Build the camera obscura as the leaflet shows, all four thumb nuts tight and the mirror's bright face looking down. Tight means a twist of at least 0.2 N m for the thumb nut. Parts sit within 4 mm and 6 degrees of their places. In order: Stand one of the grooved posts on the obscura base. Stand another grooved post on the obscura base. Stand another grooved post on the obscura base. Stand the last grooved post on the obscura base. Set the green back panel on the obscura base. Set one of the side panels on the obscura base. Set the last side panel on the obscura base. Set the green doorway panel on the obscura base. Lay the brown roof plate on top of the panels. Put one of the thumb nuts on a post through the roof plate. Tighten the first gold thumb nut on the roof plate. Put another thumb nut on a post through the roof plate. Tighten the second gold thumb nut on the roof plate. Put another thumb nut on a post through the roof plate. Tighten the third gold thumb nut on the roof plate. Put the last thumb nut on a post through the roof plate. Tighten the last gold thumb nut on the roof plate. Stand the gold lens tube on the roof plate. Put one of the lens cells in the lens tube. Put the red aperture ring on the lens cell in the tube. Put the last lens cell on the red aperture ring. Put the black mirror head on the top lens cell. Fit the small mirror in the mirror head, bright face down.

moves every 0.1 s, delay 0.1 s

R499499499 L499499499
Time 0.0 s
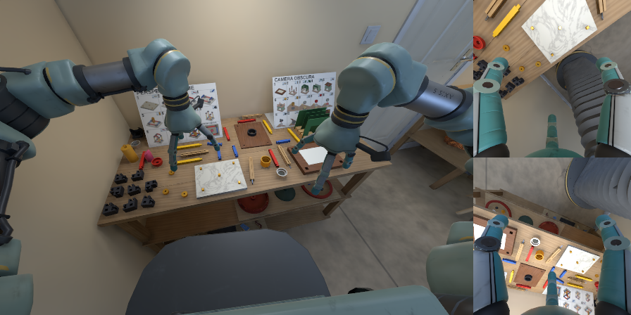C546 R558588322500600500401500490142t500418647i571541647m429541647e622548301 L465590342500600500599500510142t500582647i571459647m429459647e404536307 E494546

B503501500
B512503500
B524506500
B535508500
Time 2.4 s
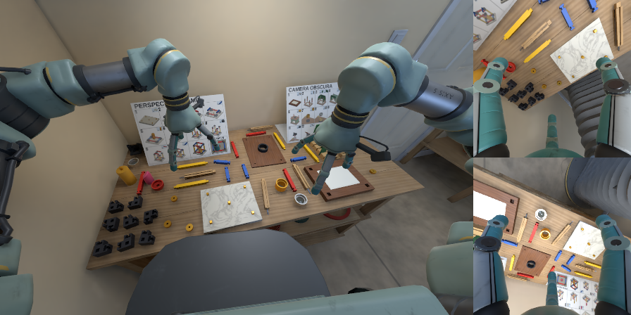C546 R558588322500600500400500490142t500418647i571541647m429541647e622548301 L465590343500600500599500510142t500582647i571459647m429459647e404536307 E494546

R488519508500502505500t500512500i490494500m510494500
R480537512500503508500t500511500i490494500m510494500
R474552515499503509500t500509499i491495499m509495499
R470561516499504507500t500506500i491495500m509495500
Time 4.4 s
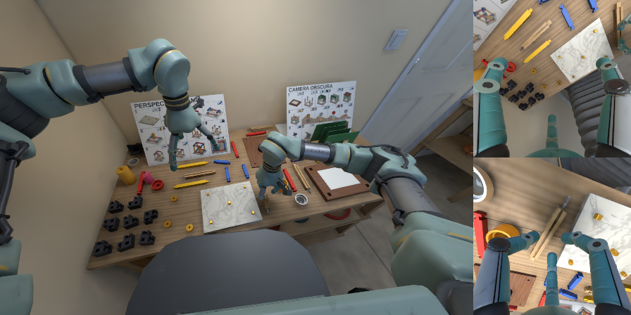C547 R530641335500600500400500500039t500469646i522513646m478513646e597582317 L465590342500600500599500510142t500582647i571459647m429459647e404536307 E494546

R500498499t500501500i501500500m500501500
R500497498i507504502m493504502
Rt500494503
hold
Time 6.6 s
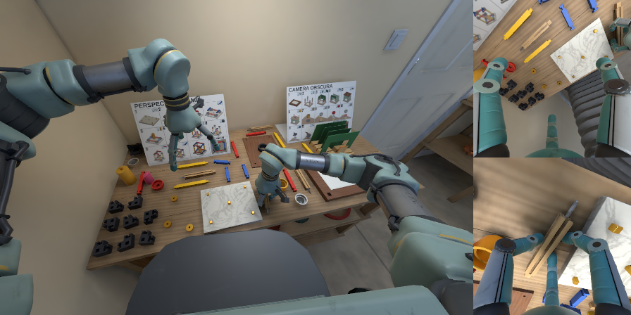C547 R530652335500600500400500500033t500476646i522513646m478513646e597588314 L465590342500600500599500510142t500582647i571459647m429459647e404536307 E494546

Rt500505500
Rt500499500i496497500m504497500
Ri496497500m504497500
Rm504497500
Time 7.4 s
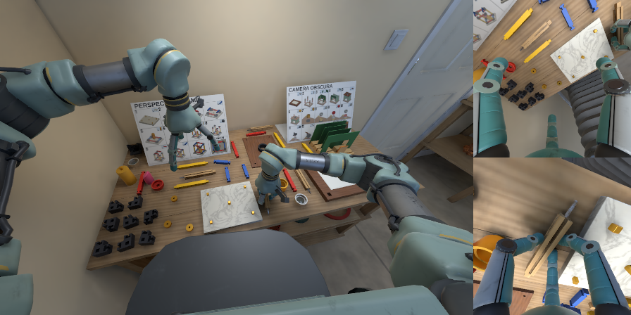C547 R530652335500600500400500500023t500476647i514509647m486509647e597588314 L465590342500600500599500510142t500582647i571459647m429459647e404536307 E494546

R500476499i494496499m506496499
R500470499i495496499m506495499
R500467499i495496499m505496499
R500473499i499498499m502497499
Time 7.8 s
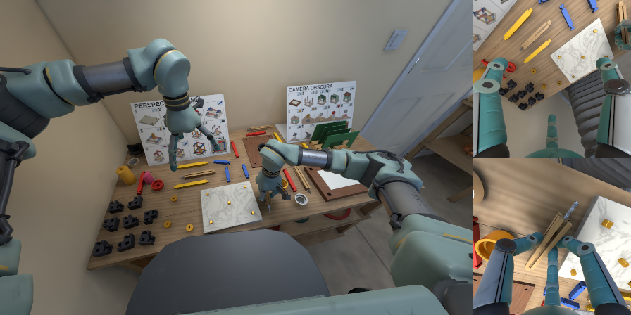C547 R530646335500600500400500500016t500474647i509507647m491507648e597585315 L465590342500600500599500510142t500582647i571459647m429459647e404536307 E494546

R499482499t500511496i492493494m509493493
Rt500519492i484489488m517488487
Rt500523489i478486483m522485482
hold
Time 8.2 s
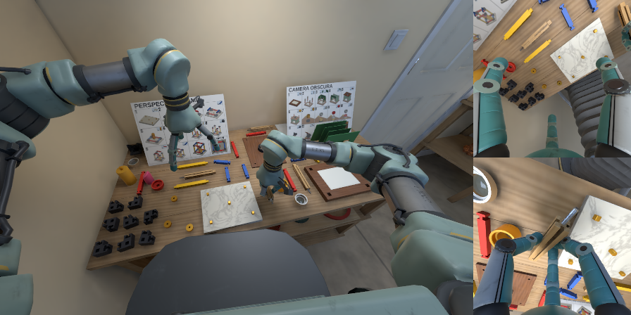C547 R530639335500600500400500500012t500475647i506505645m494505646e598581317 L465590342500600500599500510142t500582647i571459647m429459647e404536307 E494546

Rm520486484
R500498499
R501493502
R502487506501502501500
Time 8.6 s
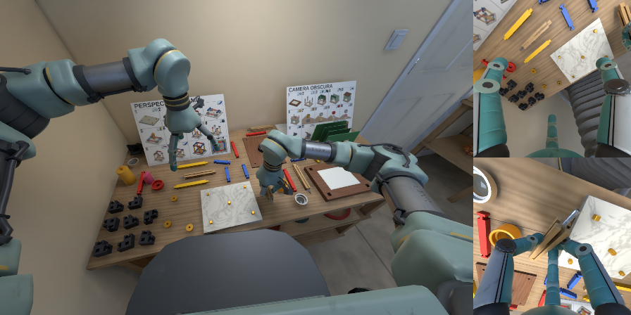C547 R530639335500600500400500500010t500476647i505505645m494506646e598581317 L465590342500600500599500510142t500582647i571459647m429459647e404536307 E494546

R506478511501505502500
R512471515502510504500
R523465517503517507500
R533462518503523512500
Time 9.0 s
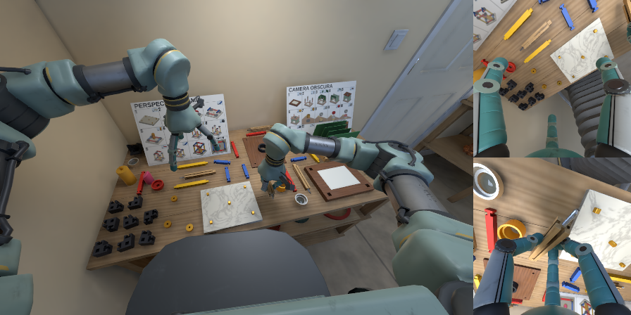C547 R532634338498600501400498504010t500476647i505505645m494506646e599578316 L465590342500600500599500510142t500582647i571459647m429459647e404536307 E494546

R542464517503529517500
R547468516502532521500
R551473512501532524500
R552476509500531527500e552506441
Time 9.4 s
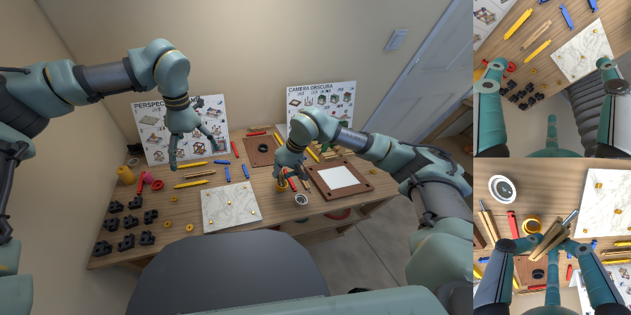C547 R541624343486599505405485528010t500476647i505505645m494506646e613577307 L465590342500600500599500510142t500582647i571459647m429459647e404536307 E494546

R553480506498530529500e549503437
R553483505497528531500
R554486504495527532500
R554487502494525532500
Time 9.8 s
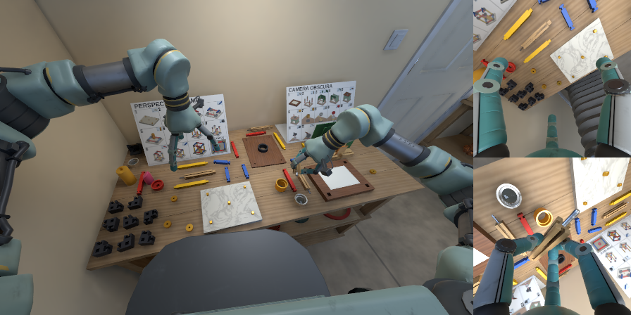C546 R559616347457589515433458561010t500476647i505505645m494506646e630578287 L465590342500600500599500510142t500582647i571459647m429459647e404536307 E494546

R555489501492525533500
R556491500491524533500
R557494499489524533500m521486483
R557496499488524532500
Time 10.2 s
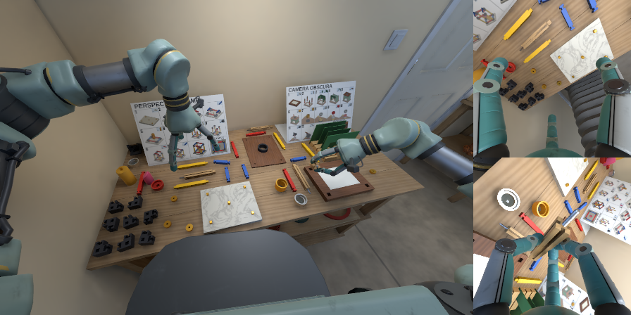C546 R576613348433570524471446579010t500476647i505505645m494506646e639574268 L464590343500600500599500510142t500582647i571459647m429459647e404536307 E494546

R557497497487525531500
R557498496486526530500
R558499495485527528500
R559500495484529526500
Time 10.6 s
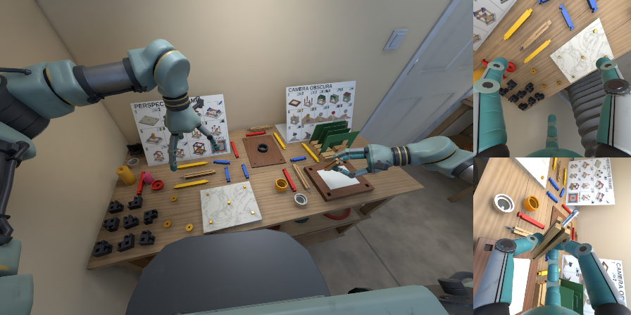C546 R594612348420548536512455588010t500476647i505505645m494506646e643567258 L464590343500600500599500510142t500582647i571459647m429459647e403536307 E494546

R560501495484530523500
R560502494484533520500
R560502494484535516500
R561503494484537513500
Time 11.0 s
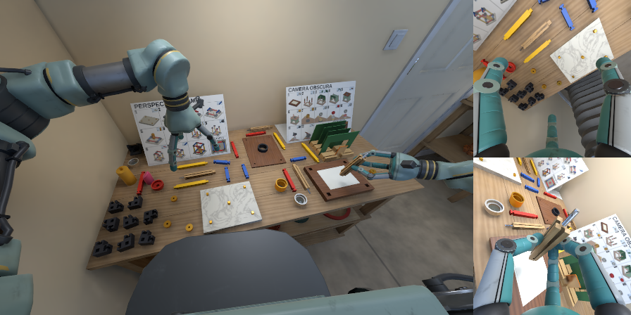C546 R614612348424535554550479584010t500476647i505505645m494506646e644557255 L464590343500600500599500510142t500582647i571459647m429459647e403536307 E494546

R562504495486538508500e498468494
R561507495487538505500
R552515495490534501500
R540521495492528499500
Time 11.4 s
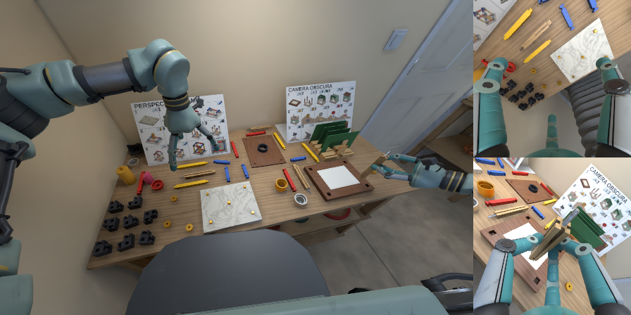C546 R632614347443537573578498562010t500476647i505505645m494506646e644545254 L464590343500600500599500510142t500582647i571459647m429459647e403537307 E494546

R524522496495518498500
R511517498
R502510498
R499505499
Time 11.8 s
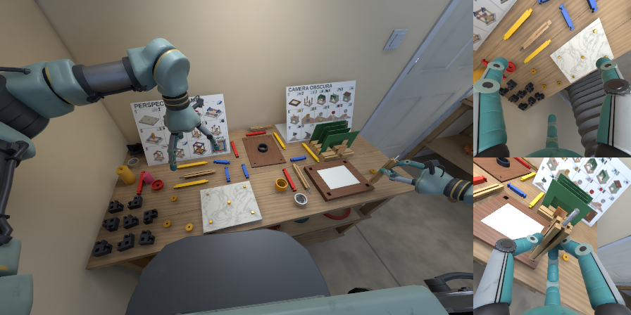C546 R646621347467544583593502536010t500476647i505505645m494506646e644544253 L464590343500600500599500510142t500582647i571459647m429459647e403536307 E494546

hold
hold
hold
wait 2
R498498498
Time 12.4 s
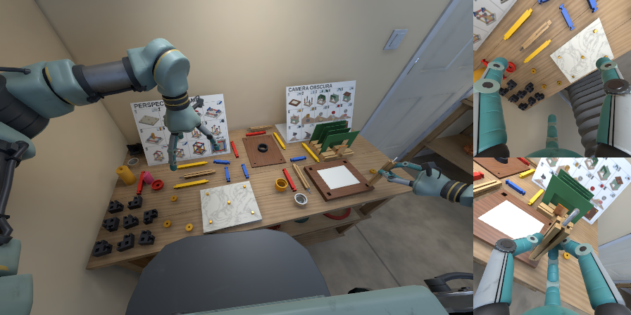C546 R646623347467545583593502536010t500476647i505505645m494506646e644546253 L464590343500600500599500510142t500582647i571459647m429459647e403536307 E494546

hold
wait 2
R498497498501504500500
R497497498501509500500
R496497498501512500500
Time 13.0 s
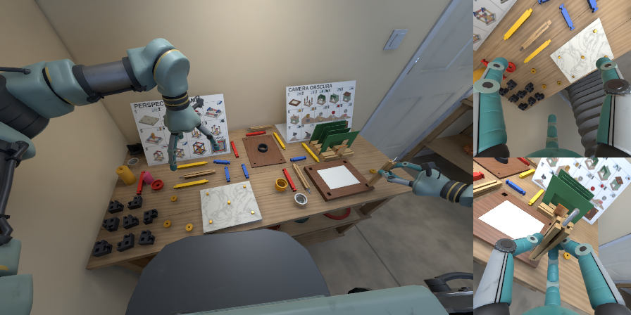C546 R646623347468545584594502535010t500476647i505505645m494506646e644545253 L464590343500600500599500510142t500582647i571459647m429459647e403536307 E494546

R496498497500513500500
R497500497
R497502498499505500500
hold
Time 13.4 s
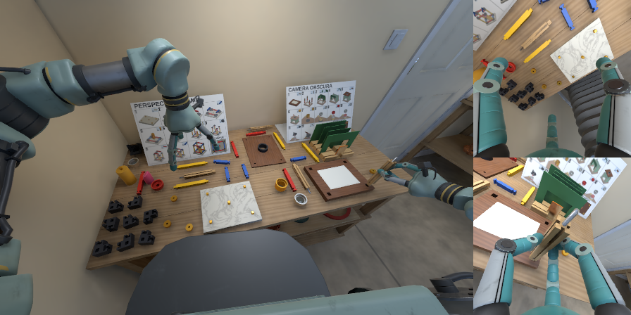C546 R645622347478544587597501524010t500476647i505505645m494506646e644543250 L464590343500600500599500510142t500582647i571459647m429459647e403536307 E494546

R499500499500501500500
hold
hold
hold
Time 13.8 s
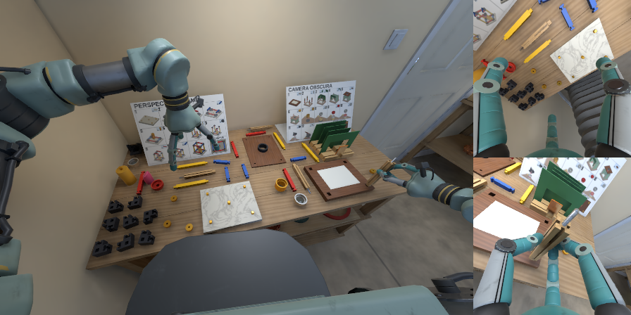C546 R645623347481544587598502521010t500476647i505505645m494506646e644544250 L464590343500600500599500510142t500582647i571459647m429459647e403536307 E494546

R499499499
R500500499
R500502499
R500502499
R499504498
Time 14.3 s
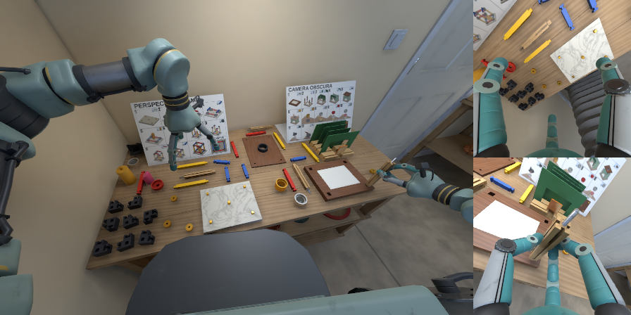C546 R646624347481544587598502521010t500476647i505505645m495506646e644544250 L464590343500600500599500510142t500582647i571459647m429459647e403536307 E494546

R499506498
R499505498
hold
hold
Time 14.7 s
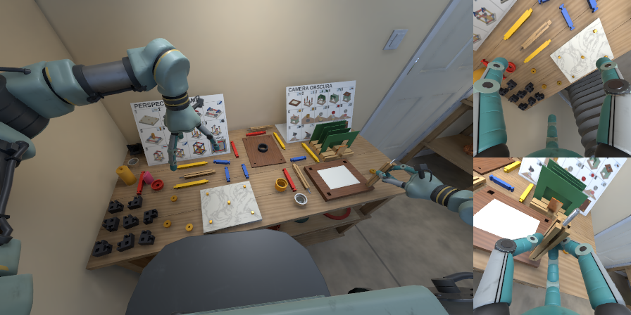C546 R646625347481544588598502521010t500476647i505505645m495506645e644546250 L464590343500600500599500510142t500582647i571459647m429459647e403536307 E494546

hold
R499499499
R499495499
R499492498
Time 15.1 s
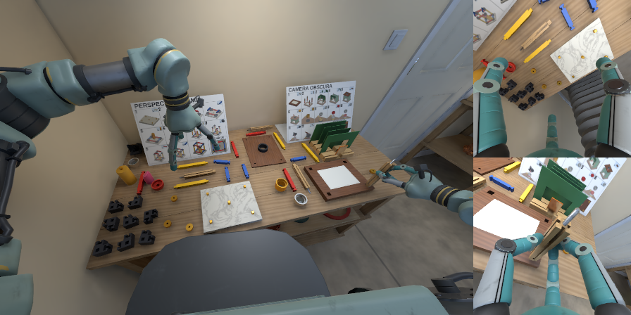C546 R646625347481544588598502521010t500476647i505505645m495506645e645546251 L465590343500600500599500510142t500582647i571459647m429459647e404536308 E494546

R499491499
hold
hold
hold
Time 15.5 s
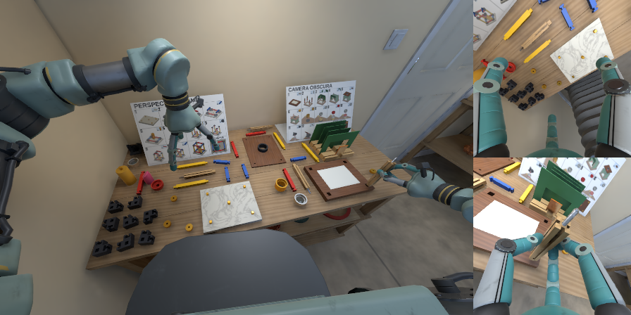C546 R646623347481544587598502521010t500476647i505505645m495506645e644544250 L464590343500600500599500510142t500582647i571459647m429459647e403536307 E494546

hold
R499498498
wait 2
R499499499
R499501500
R499502500
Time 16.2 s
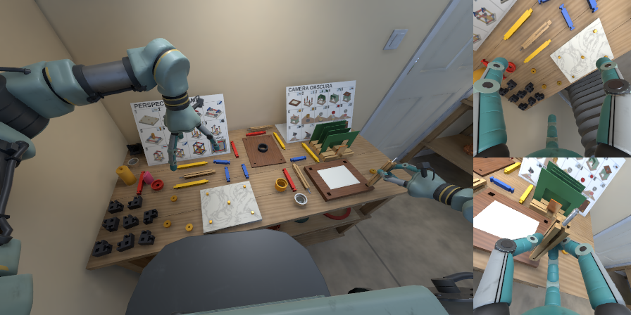C546 R646623346481544587598502521010t500476647i505505645m495506645e644544250 L464590343500600500599500510142t500582647i571459647m429459647e403536307 E494546

R499504500
R499505499
R498507498
R498506498
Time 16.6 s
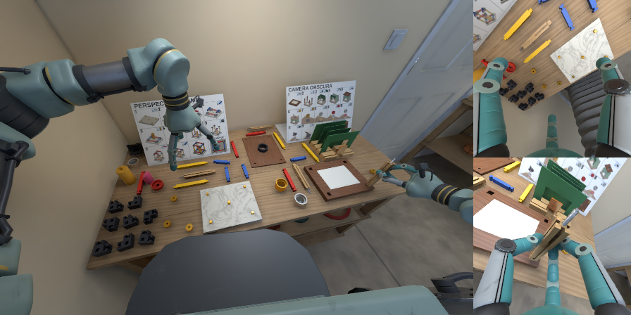C546 R646625347481544587598502521010t500476647i505505645m495506645e644545250 L464590343500600500599500510142t500582647i571459647m429459647e403536307 E494546

hold
hold
hold
R499500498
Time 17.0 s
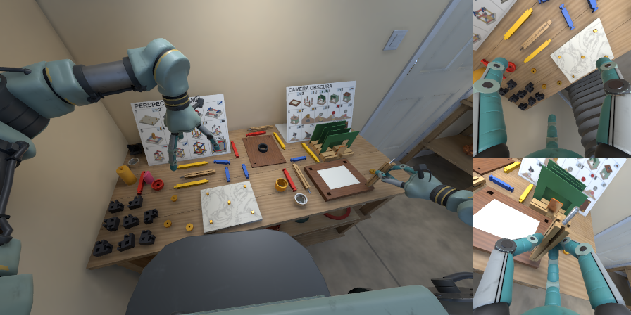C546 R646625347481544588598502521010t500476647i505505645m495506645e645546251 L465590343500600500599500510142t500582647i571459647m429459647e404536308 E494546

R499496498
R499494498
R499492499
hold
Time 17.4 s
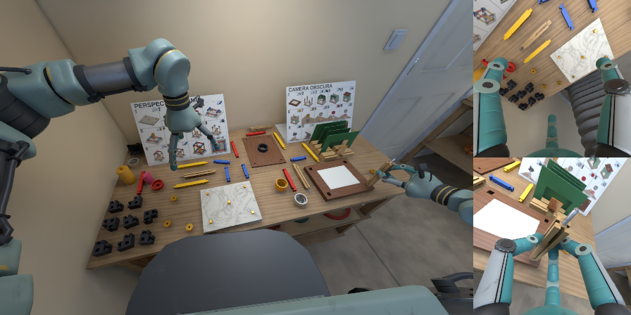C546 R646625347481544588598502521010t500476647i505505645m495506645e644545251 L465590343500600500599500510142t500582647i571459647m429459647e404536308 E494546

hold
hold
hold
hold
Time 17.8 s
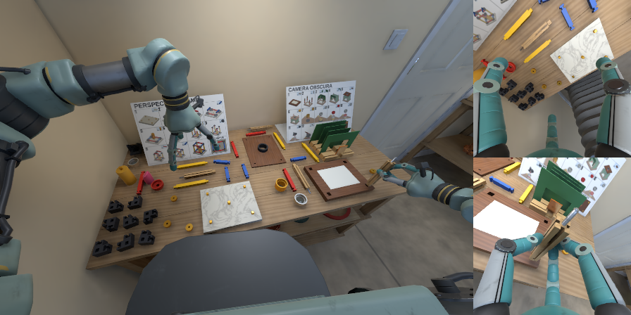C546 R646624347481544588598502521010t500476647i505505645m495506645e644544250 L464590343500600500599500510142t500582647i571459647m429459647e403536307 E494546

R498499498
R497500498
R497501497
R497501498
R498504498
R498506499
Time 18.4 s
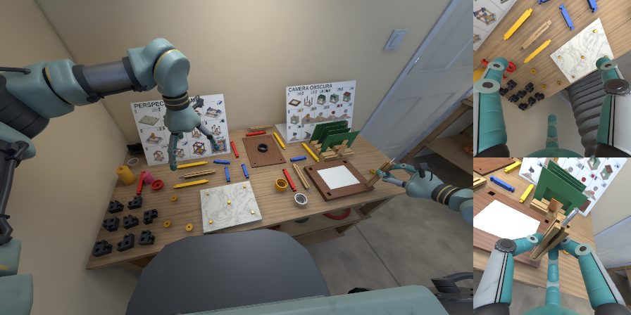C546 R645624347481544587598502521010t500476647i505505645m495506645e644545250 L464590343500600500599500510142t500582647i571459647m429459647e403536307 E494546

R499506499
hold
hold
hold
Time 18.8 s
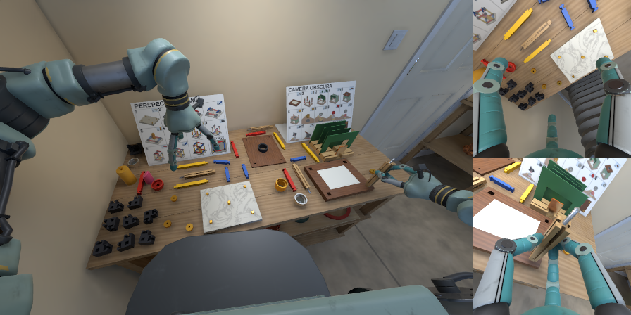C546 R645625347481544588598502521010t500476647i505505645m495506645e645546251 L464590343500600500599500510142t500582647i571459647m429459647e404536308 E494546

R499499498
R499494498
R499492498
R498491499
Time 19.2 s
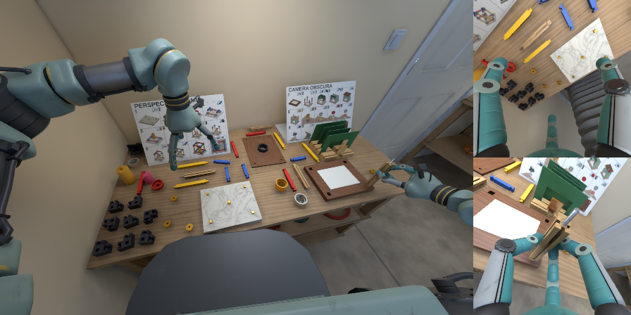C546 R645625347481544587598502521010t500476647i505505645m495506645e644545250 L465590343500600500599500510142t500582647i571459647m429459647e404536308 E494546

R498492499
hold
hold
hold
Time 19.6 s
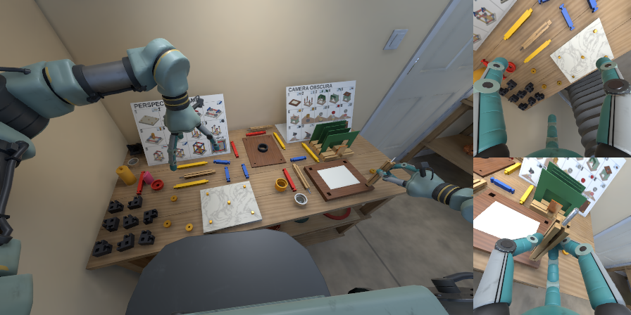C546 R645623347481544588598502521010t500476647i505505645m495506645e644544250 L464590343500600500599500510142t500582647i571459647m429459647e403536307 E494546

hold
R500500499
R500501499
R500502499
R500503499
R500505499
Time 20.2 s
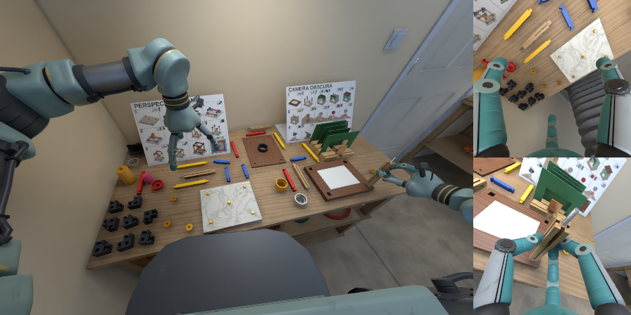C546 R645624347481544587598502521010t500476647i505505645m495506645e644544250 L464590343500600500599500510142t500582647i571459647m429459647e403536307 E494546

R499507499
hold
R498504498
hold
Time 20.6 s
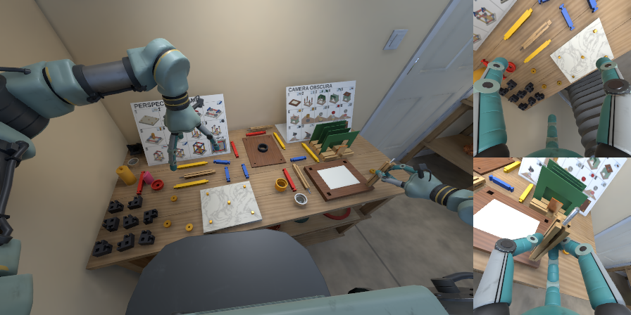C546 R646625347481544588598502521010t500476646i505505645m495506645e644546251 L464590343500600500599500510142t500582647i571459647m429459647e404536308 E494546

hold
R499499498
R498495498
R498493498
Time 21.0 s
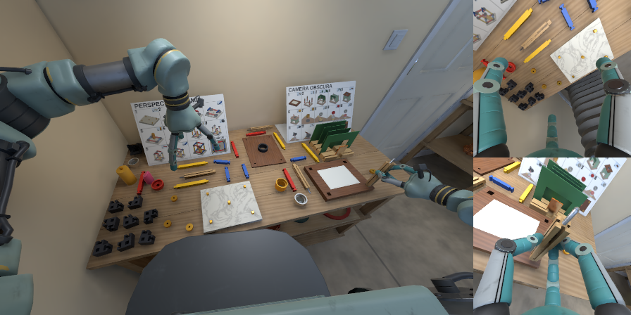C546 R646625347481544588598502521010t500476646i505505645m495506645e645546251 L465590343500600500599500510142t500582647i571459647m429459647e404536308 E494546

R498492499
hold
R499494498
hold
